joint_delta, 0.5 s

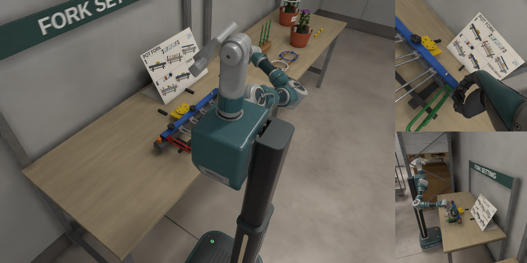R joints 143 121 -127 86 87 -69 -41, 341 -609 143, 0 -1 -100, 99 15 0, 27, tips 15 26 124, 23 68 126, 6 68 125, -10 44 56, -22 42 51. Torso joints 780. Base. Camera -217 601 1074, 38 -61 -70, -85 -53 0

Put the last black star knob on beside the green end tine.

R515441380578480596638485t500514496i500493498m500493497r500499500l500500500 B500500500
